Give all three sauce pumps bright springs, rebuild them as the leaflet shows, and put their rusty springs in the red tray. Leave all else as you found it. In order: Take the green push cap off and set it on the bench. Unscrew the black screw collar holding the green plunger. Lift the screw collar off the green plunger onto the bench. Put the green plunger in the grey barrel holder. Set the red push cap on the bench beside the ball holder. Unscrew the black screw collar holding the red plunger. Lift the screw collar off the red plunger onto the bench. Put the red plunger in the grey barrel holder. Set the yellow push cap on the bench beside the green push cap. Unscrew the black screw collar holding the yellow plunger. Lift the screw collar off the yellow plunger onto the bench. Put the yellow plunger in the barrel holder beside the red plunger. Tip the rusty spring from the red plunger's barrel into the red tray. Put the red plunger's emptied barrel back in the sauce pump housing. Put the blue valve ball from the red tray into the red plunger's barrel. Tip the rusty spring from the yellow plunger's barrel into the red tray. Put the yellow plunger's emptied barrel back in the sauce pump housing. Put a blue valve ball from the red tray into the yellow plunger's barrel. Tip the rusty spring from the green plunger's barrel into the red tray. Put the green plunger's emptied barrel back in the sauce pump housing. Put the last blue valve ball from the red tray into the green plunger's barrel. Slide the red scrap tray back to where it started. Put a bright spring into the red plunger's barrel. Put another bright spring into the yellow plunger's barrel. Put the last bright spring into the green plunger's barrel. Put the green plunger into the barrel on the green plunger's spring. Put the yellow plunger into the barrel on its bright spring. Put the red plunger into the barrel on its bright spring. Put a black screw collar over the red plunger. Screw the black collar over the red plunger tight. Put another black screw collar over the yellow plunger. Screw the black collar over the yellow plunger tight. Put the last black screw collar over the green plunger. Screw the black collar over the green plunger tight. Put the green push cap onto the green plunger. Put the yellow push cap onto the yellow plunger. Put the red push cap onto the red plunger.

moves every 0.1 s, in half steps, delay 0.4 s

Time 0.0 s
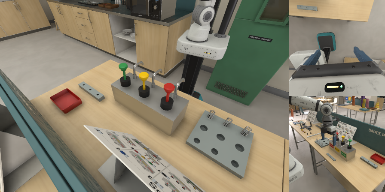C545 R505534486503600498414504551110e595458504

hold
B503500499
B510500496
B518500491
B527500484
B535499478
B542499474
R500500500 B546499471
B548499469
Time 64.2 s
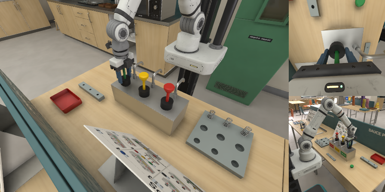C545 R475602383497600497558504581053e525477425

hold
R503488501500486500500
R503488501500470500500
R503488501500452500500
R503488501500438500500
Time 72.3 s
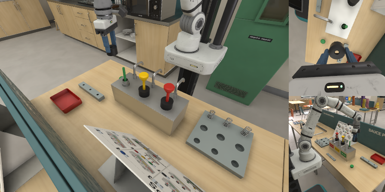C545 R459569400503600504466504406053e531469442

R472548529501532502500
R482560522501532502500
R488572517500532500500
R494584510500532500500
R497594504500532500500
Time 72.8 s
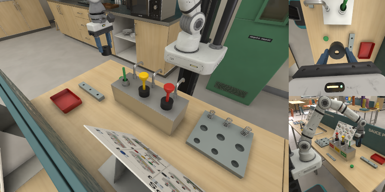C545 R449578411503600503439504421053e523472443

R498598501500532500500
R499598498501532502500
R501598497501532502500
R502596499500532500500
R500588500500528500500
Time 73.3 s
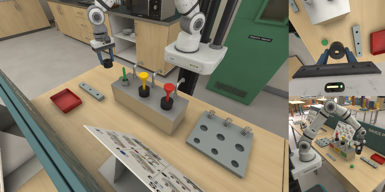C545 R447601414504600502418504443053e512481440

R501576502498524501500
R503556501498516501500
R501536502500510500500
R498524501
R500522500
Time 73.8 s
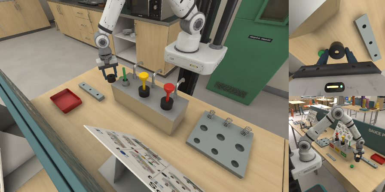C545 R447624413504600501406505466053e502491436

R500520500
R500518500
hold
hold
hold
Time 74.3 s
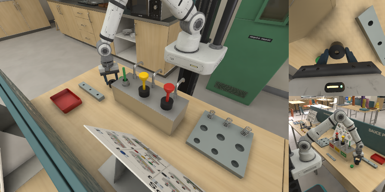C545 R447634414504600501404504472053e496498434

hold
R500500500500500500515
hold
hold
hold
hold
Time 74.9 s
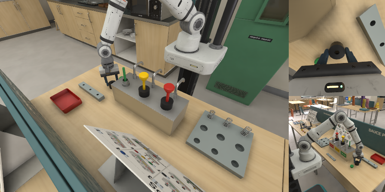C545 R447635414504600501404504472053e495499434

hold
R500482500
R501460502500502500468
R501440502500506500500
R500426500500510500500
R497414499500520500500
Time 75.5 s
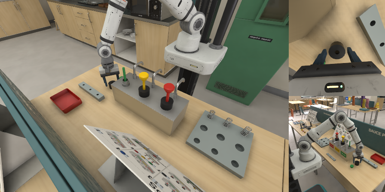C545 R447635413504600501404504472068e495499434

R497406499500526500500
R498402501500530500500
R500400500500530500500
R502400499500530500500
R504402496500530500500
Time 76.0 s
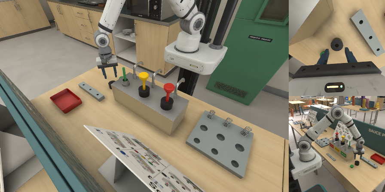C545 R447619414504600500402504480048e503489437

R511414490500530500500
R516426483501530497500
R524440472501528497500
R532452462500528500500
R541464453500530500500
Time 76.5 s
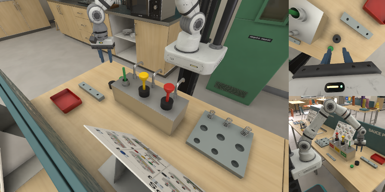C545 R447589413503600499401503512036e519475442

R549476447500530500500
R556488437500530500500
R560494428499530498500
R562500427499528498500
R558506433500526500500
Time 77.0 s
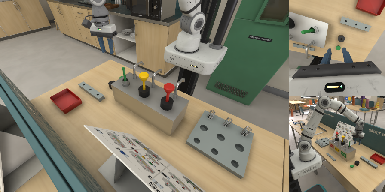C545 R456575404503600498408504539036e529470441

R547518450500520500500
R531532472499512498500
R513548487499506498500
R504556496
R502552499
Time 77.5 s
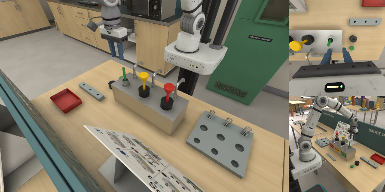C545 R471575385502600498421503561036e535469435

R501544502
R500534500498500501500
R502526499
R502514499
hold
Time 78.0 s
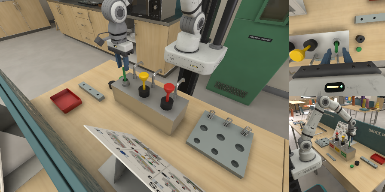C545 R474587383503600498424504564036e531472430

hold
hold
R500500500500500500464
hold
hold
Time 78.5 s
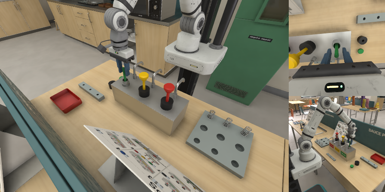C545 R475593383503600497424504564036e529474429

hold
hold
hold
hold
hold
R500490500
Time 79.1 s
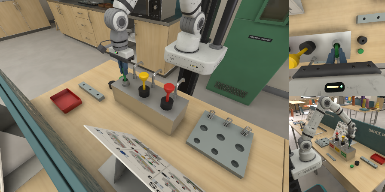C545 R475593383503600497424504564012e529474429

R500476500
R500464500
R501460502
R500458500
R500460500
R500460500
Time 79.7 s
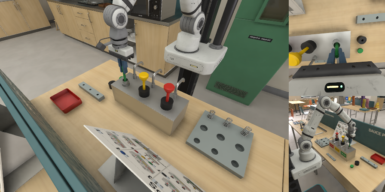C545 R475589383503600497424504564011e531472430

R502460499
R502460499
R500466500
R500476500
hold
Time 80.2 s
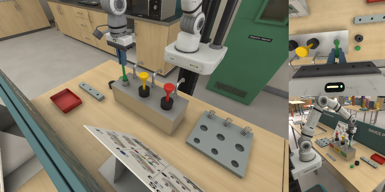C545 R475579383503600497424504564011e534470433

R500498500
hold
hold
hold
hold
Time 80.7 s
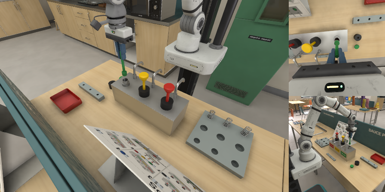C545 R475573382503600497424504564011e537468435

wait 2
R503498483
R504494462
R507488438
R515486421
R526488413
R537490413
R550494420
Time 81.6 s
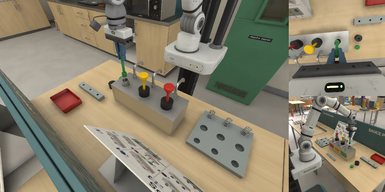C545 R475572377503600497424504564011e536469431

R561496430
R569498437
R575498439
R575500440
R576500442
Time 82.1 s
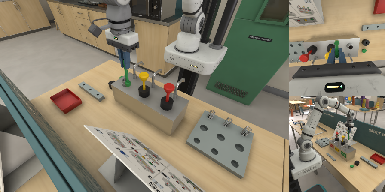C545 R483569356503600498424504564011e538473423

R575500440
R576498438
R576500438
R578502441
R581504447
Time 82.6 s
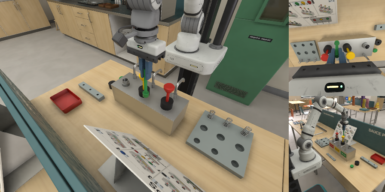C545 R503569340503600497424504564011e545474415

R583508452
R582518462
R580526472
R580534485
R577540493
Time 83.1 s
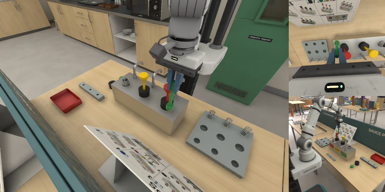C545 R527570322503600498424504564011e554479405

R568550498
R555562499
R538576499
R520586499
R508588498
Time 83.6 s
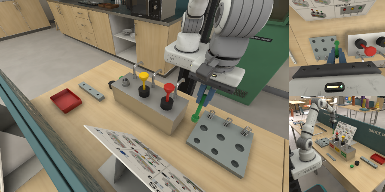C545 R548579317502600497424504564011e562481400

R501580497
R500564500
R500546500
R500532500
R502524499
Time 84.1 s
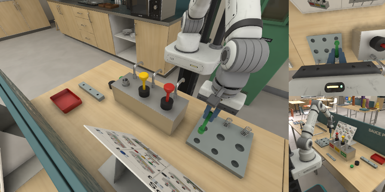C545 R555601316503600497424504564011e564489391

R502514499
hold
hold
hold
hold
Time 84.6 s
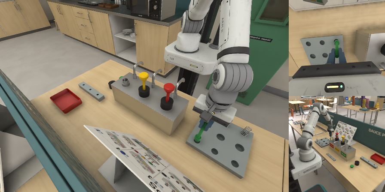C545 R555611316503600497424504564011e563493387

R499502498
R501506497
R501508497
R501510497
R502512499
R502514499
R500514500
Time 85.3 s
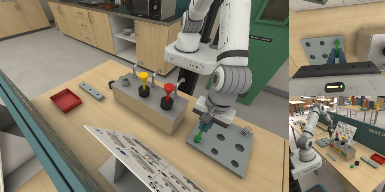C545 R555613316503600497424504564011e563494387

R500512500
R501512497
R501510497
hold
hold
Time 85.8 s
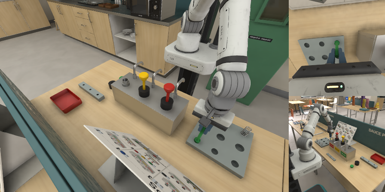C545 R556616315503600498424504564011e563496385

R500504500498500501525
hold
hold
hold
R500500500
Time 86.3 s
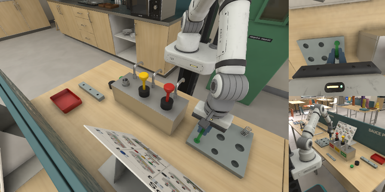C545 R556617315503600498424503564011e563497385

hold
hold
hold
hold
hold
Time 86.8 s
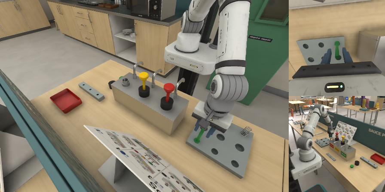C545 R556618315502600497424504564036e563497384

R500482500
R501462502500500500528
R501446502
R501440502
R503426501
R503412501
R501404502
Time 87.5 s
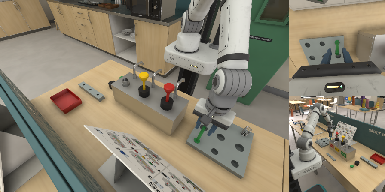C545 R556613315502600497424504564037e564495386

R498406501
R492412506
R484422512
R476434519
R466446526
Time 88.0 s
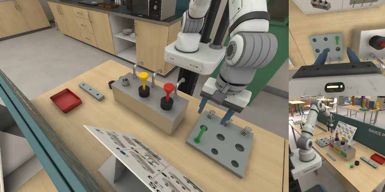C545 R556590316502600497424504564064e565485395

R456462537
R444474550
R435488559
R430496561
R426500563
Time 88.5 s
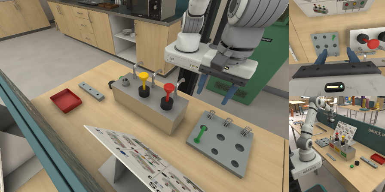C545 R548571322502600497424504564064e562476407

R426500563
R441508552
R458518536
R476534519
R488546508
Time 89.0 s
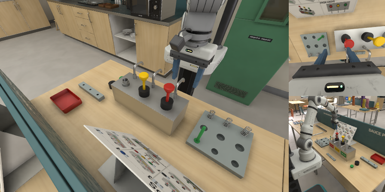C545 R531570337503600497424504564064e557471416

R498548501
R500542500
R501536502
R500528500
R502516499
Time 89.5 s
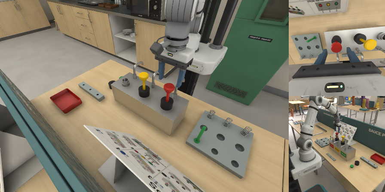C545 R523579343503600497424504564064e553471417

hold
R501500502
R501500502500500500460
R500500500500500500460
R500500500500500500460
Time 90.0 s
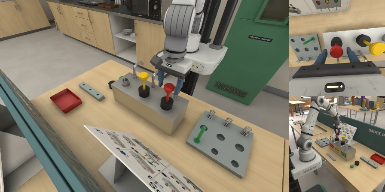C545 R523585343502600497424504564064e552473414

hold
R500498500500500500460
R500498500500500500460
R500500500500500500490
R500500500500500500490
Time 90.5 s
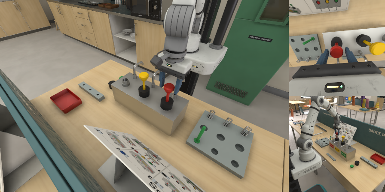C545 R523585344502600497424504564050e552473414

R500500500500500500490
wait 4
R500488500
R500478500
R502472499
R503474501
R502478499
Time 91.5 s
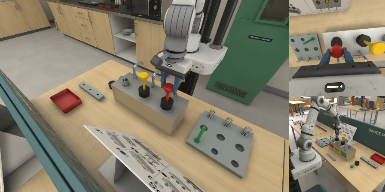C545 R523585343502600497424504564040e552473414

R500482500
R500486500
R500486500499500498500
R500486500
R500484500
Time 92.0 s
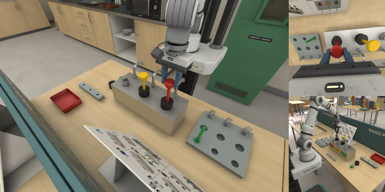C545 R523579343502600497424503564040e553471417

R499486503
R500488500
R500488500
R500488500
hold
